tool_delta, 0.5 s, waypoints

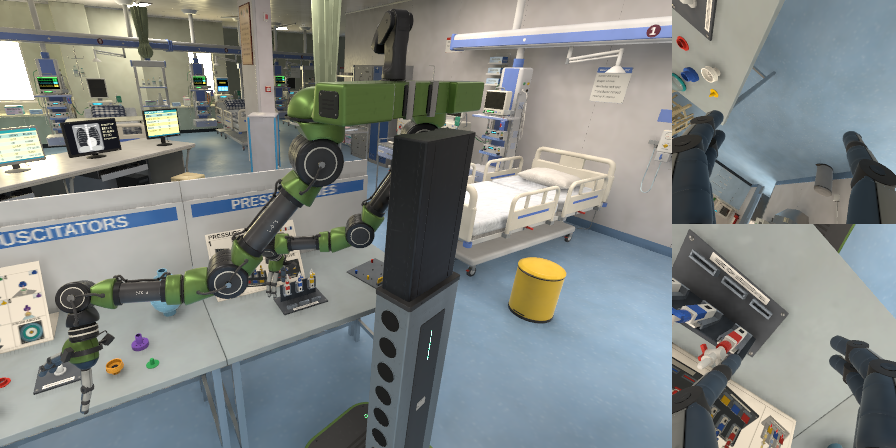R -222 825 1270, 0 100 0, -26 0 -97, 98, tips 0 -57 146, 12 58 147, -12 58 147. L -646 731 659, -45 88 -16, 82 34 -46, 126, tips 0 75 145, 12 -73 147, -12 -73 147. Base. Camera 1717, 1 39 92, 100 -2 0

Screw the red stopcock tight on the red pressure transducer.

R504473500500500500503t500498500i500500500m500500500 L500500500i500500500m500500500 B500500500
